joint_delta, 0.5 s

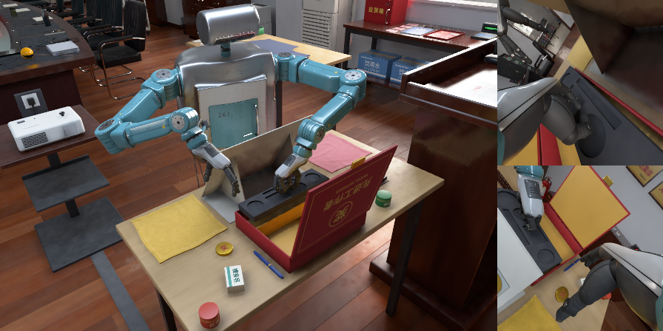R joints 79 47 -59 109 68 -75 22, 538 -162 203, 0 0 -100, 82 57 0, 96, tips 15 -12 123, 21 106 124, 4 106 125. L joints 97 36 -103 99 89 -41 -21, 515 71 92, 14 6 -99, -18 98 4, 6, tips 20 -31 107, 18 -60 108, 6 -45 63. Torso joints 259. Base. Camera 1459 -349 854, -81 24 -53, 32 95 -5

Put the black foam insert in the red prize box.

Rt500500500i500500500m500500500 L485492496491486511502494t500494497i501508496m500501500 B500500500
